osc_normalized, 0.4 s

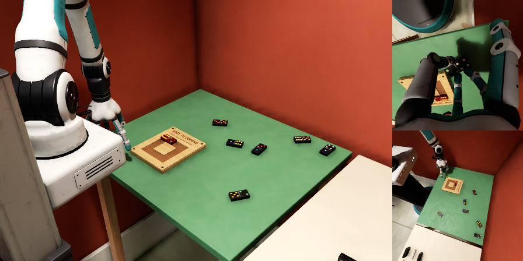R 362 232 823, -1 0 -100, 95 31 -1, 28, tips 0 -21 147, 90 -29 145, 13 18 147, -13 19 146, -90 -29 145. Base. Camera -294 -705 1535, 65 55 -53, 63 -78 -3

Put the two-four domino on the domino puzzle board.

[0.093, -0.106, 0.107, 0.002, 0.003, 0.455, 0.84, 0.000, -0.003, -0.006, -0.004, 0.006, -0.001, 0.000, 0.000, 0.000, 0.000, 0.000, 0.000, 0.004, 0.006, -0.001, 0.000, 0.000, 0.000]
